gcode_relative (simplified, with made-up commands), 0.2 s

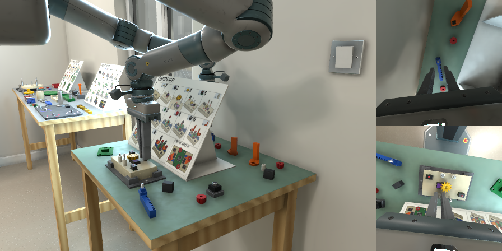R 364 -35 56, 0 0 -100, 1 100 0, 11. L 712 109 67, 0 -1 -100, -92 -39 0, 30. Base. Camera -1 -801 367, 55 80 -25, 83 -56 0

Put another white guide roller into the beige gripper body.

T1 G91 G1 X0.1 Y0.0 Z1.4 A0.0 B0.0 C0.0 S7.2
